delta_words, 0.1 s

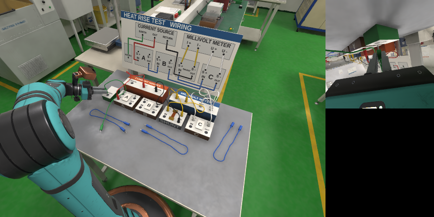R -319 611 647, 83 40 39, -42 0 91, 12. Camera 1484, 1 76 65, 100 -2 0

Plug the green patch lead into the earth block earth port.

R left 1 down 7 tipaway 0 close 11
